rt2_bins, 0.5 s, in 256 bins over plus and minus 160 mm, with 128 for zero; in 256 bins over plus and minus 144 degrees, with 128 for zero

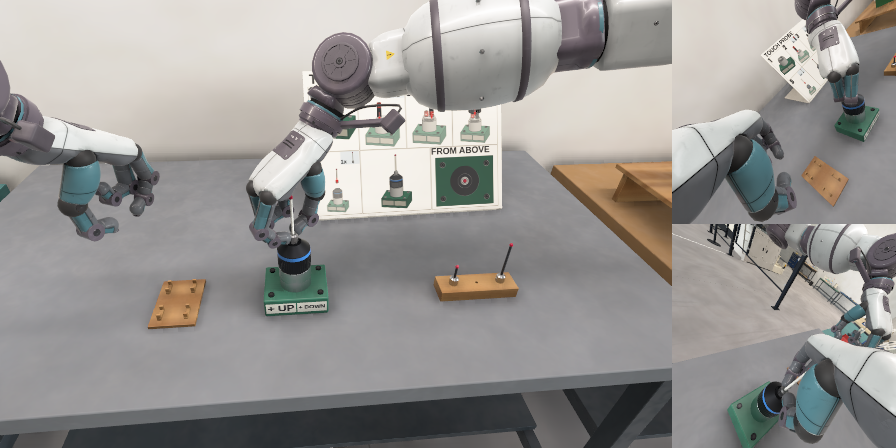R 759 60 968, -1 2 -100, -16 99 2, 0, tips 18 43 132, 27 69 135, 9 56 79. L 839 269 1015, 0 0 -100, -68 73 0, 13, tips 24 -35 133, 26 -82 136, 9 -55 93. Camera 298 224 1343, 72 -38 -58, -46 -89 1

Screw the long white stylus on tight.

0 128 127 128 128 128 118 255 129 128 128 128 128 128 128 128 128 128 128 128 128 128 128 227 128 128 128 128 128 128 128 128 128
